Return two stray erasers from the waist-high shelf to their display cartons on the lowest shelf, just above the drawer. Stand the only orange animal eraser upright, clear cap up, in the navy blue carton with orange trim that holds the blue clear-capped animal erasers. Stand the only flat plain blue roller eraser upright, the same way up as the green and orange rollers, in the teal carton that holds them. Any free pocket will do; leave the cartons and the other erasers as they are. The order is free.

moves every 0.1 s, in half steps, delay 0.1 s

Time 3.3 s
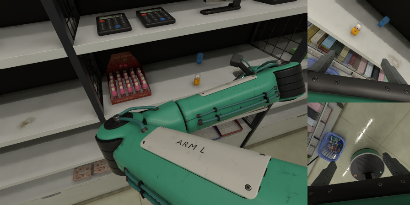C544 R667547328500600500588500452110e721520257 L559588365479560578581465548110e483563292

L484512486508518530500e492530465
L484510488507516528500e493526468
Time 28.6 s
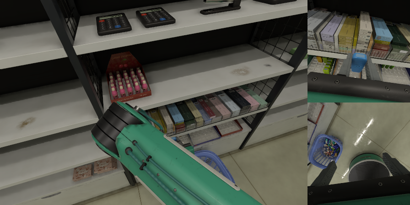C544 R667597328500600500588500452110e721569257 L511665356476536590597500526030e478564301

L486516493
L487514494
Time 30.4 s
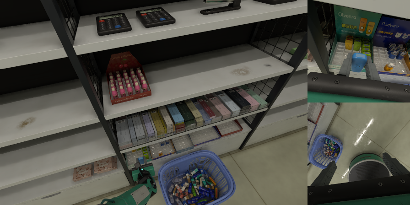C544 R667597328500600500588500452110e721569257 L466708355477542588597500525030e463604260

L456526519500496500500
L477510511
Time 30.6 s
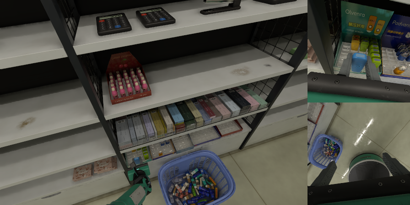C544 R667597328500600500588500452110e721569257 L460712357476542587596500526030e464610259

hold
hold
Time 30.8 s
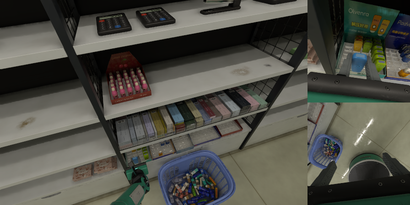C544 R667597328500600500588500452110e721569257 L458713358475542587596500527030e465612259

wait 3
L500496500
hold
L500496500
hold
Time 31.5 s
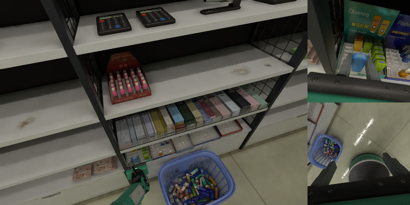C544 R667597328500600500588500452110e721569257 L458713358475542587596500527030e465612259

hold
L499500506509500509500
L498506514518500517500
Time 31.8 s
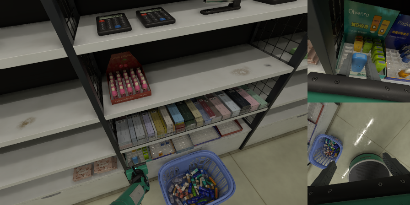C544 R667597328500600500588500452110e721569257 L458713358475542587596501527030e465612259

L499512517523498522500
L499514517522498524500
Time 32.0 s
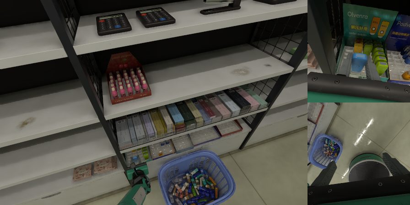C544 R667597328500600500588500452110e721569257 L457714360472533590596506528030e468618258

L499520511517498519500
L501522507512500512500
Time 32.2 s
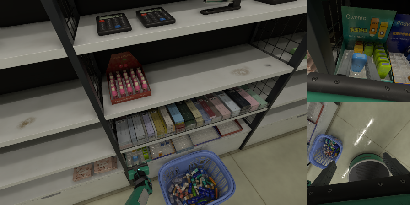C544 R667597328500600500588500452110e721569257 L457716362469523592595512529030e473626257

L501514503
L500504500
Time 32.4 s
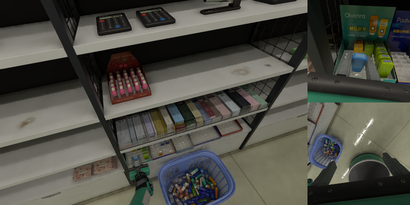C544 R667597328500600500588500452110e721569257 L457719363468519593594514529030e478633258

L501498498
hold
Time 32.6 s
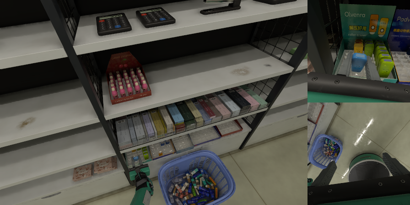C544 R667597328500600500588500452110e721569257 L457719363468519593594514529030e478633258

L500498500
L501504498
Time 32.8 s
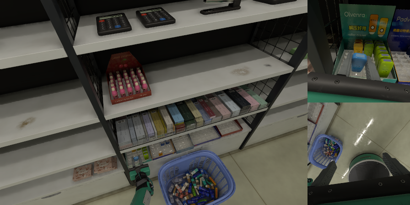C544 R667597328500600500588500452110e721569257 L457719363468519593594514529030e478633258

L502508496
L506506496
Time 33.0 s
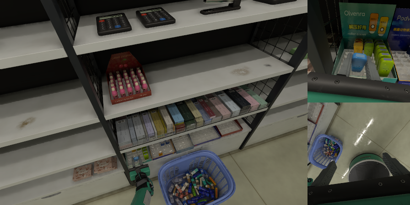C544 R667597328500600500588500452110e721569257 L457720363468519593595514529030e478633258

L507500494500498500500
L506502496497498496500
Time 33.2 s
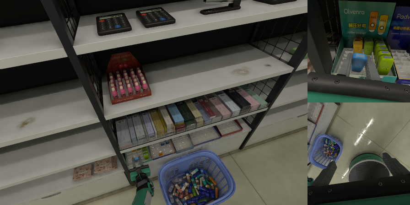C544 R667597328500600500588500452110e721569257 L458721362468519593594514530030e479634258

L500506500493500492500
L494510504485500484500
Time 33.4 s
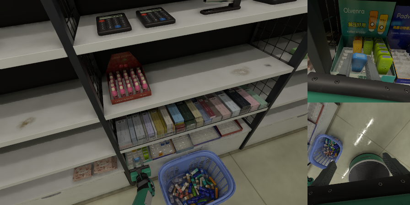C544 R667597328500600500588500452110e721569257 L458722362468521592594513530030e479634258

L490512506479500479500
L489510508478500476500
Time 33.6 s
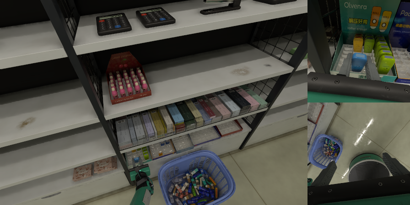C544 R667597328500600500588500452110e721569257 L457723363469529591595509529030e478632259

L492508507480500477500
L496502503486500487500
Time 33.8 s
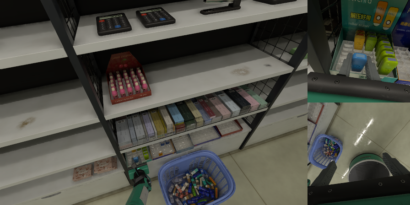C544 R667597328500600500588500452110e721569257 L456724364472538588596503529030e476629260

L500498500495500496500
hold
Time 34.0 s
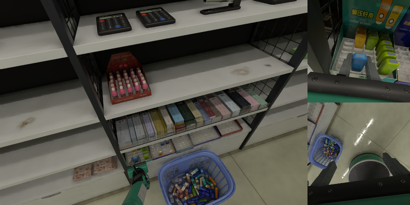C544 R667597328500600500588500452110e721569257 L456725364474543586596500529030e475627261

hold
L500496500502500501515
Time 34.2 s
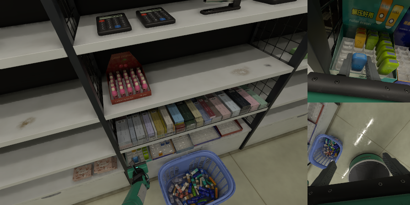C544 R667597328500600500588500452110e721569257 L456725364474543587596500529030e474627261

L500496500500500500514
hold
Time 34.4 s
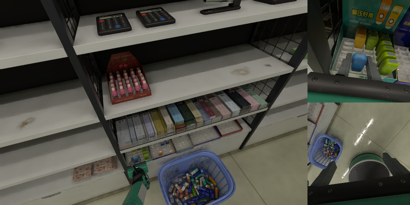C544 R667597328500600500588500452110e721569257 L456725364474542587596500529044e475627261

hold
L501498498
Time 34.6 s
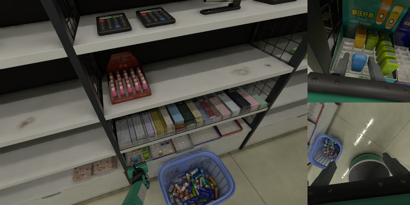C544 R667597328500600500588500452110e721569257 L456725364474543586596500529044e474627261

hold
L502496496
L506486478
L512474455
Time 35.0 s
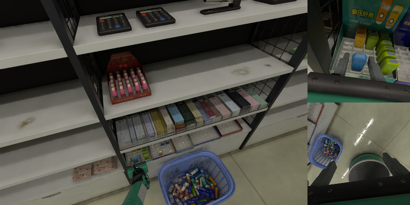C544 R667597328500600500588500452110e721569257 L456725364474543587596500529044e473626260

L517464435
L520458425
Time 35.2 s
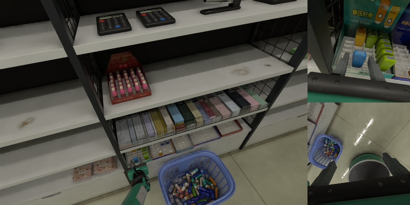C544 R667597328500600500588500452110e721569257 L457723360474543586596500529044e471623258

L517464437
L512476457
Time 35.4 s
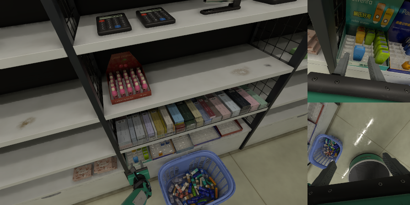C544 R667597328500600500588500452110e721569257 L460719352474543586596500529044e466616255

L506488478
L502494492
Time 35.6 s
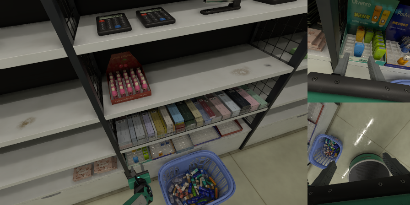C544 R667597328500600500588500452110e721569257 L461716347474543586596500529044e464612254

hold
hold
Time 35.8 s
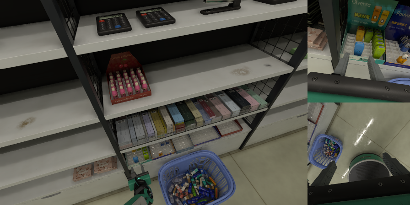C544 R667597328500600500588500452110e721569257 L461716346474543586596500529044e464611254

hold
hold
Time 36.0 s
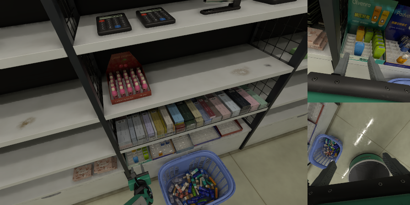C544 R667597328500600500588500452110e721569257 L461716346474543586596500529044e464611254

hold
hold
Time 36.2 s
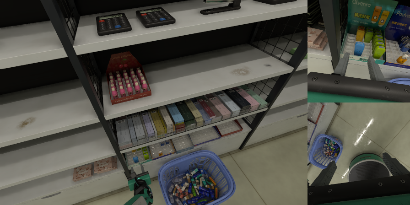C544 R667597328500600500588500452110e721569257 L461716346474543586596500529044e464611254

hold
hold
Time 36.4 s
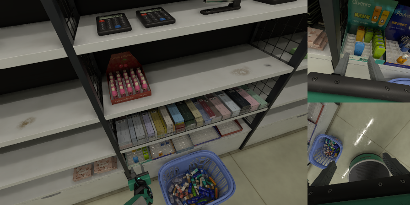C544 R667597328500600500588500452110e721569257 L461716346474543586596500529044e464611254

done
